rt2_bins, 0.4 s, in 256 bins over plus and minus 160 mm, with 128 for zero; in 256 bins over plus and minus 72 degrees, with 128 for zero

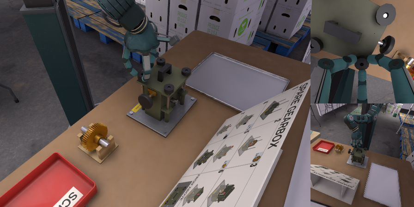R 189 -360 172, 0 -1 -100, -81 -59 0, 28, tips 0 -22 152, 18 11 152, -21 12 153. Base. Camera 120 -893 571, 14 69 -70, 98 -19 1

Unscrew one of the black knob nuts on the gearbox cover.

0 128 128 128 128 128 128 195 128 126 128 130 129 128 125 130 128 128 128 128
